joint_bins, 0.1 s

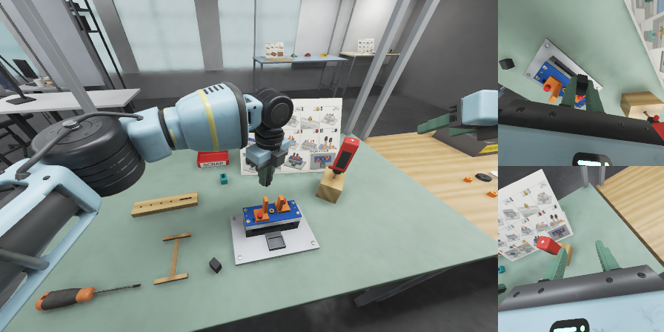R joints 143 79 -91 118 -107 79 -132, 523 -422 312, 71 -10 -70, -15 -99 0, 54. L joints 122 0 -91 67 97 -92 107, 537 -50 146, -1 -1 -100, 64 -77 0, 17. Torso joints 420. Base. Head 0 40. Camera 192 0 487, 76 0 -64, 0 -100 0

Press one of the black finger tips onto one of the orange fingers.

128 128 128 128 128 128 128 125 131 133 131 142 132 125 114 0 128 128 128 128 128 128
